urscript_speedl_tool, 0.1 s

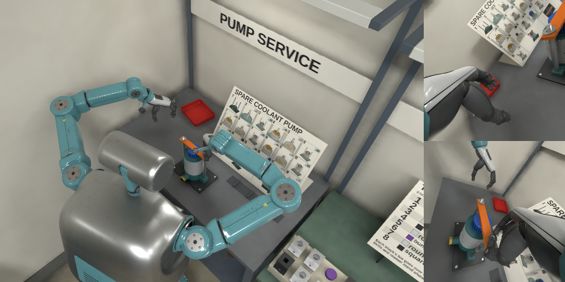R -2 1041 820, -17 98 -3, -9 2 100, 8, tips 18 30 107, 18 61 108, 6 45 63. L -192 1067 1058, 0 100 1, -90 1 -43, 66, tips 15 -6 125, 24 -87 125, 7 -87 125. Base. Camera 1240, 2 76 65, 100 -3 0

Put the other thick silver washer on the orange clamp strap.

speedl(in_tool([0.000, 0.000, 0.000, 0.00, 0.00, 0.00]), a=5) # right
rq_move(255) # right
set_thumb([0.000, 0.000, 0.000]) # right
set_index([0.000, 0.000, 0.000]) # right
set_middle([0.000, 0.000, 0.000]) # right
speedl(in_tool([0.000, 0.000, 0.000, 0.00, 0.00, 0.00]), a=5) # left
rq_move(78) # left
set_thumb([0.000, 0.000, 0.000]) # left
set_index([0.000, 0.000, 0.000]) # left
set_middle([0.000, 0.000, 0.000]) # left
set_base([0.000, 0.000, 0.00])
